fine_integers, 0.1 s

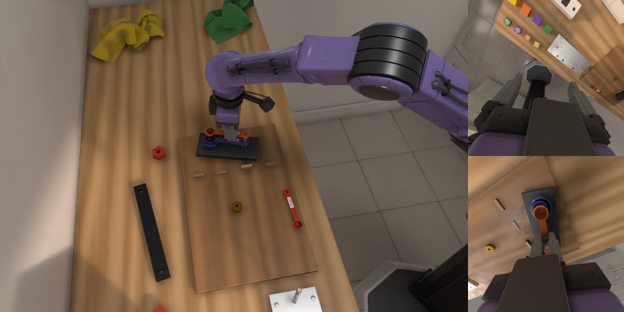R 348 -651 92, -2 -3 -100, -68 -74 4, 13. L 525 -21 346, 0 0 -100, 0 -100 0, 94. Base. Camera 681 -154 848, -32 -47 -82, -81 59 -2
34812,-65133,9194,28890,-11252,-165,1316,52511,-2112,34569,-31412,-5,-5,9400,0,0,0

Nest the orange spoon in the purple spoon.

34898,-65185,8950,28791,-11178,-204,0,52523,-2105,34564,-31416,-4,-4,9400,20,1,-2
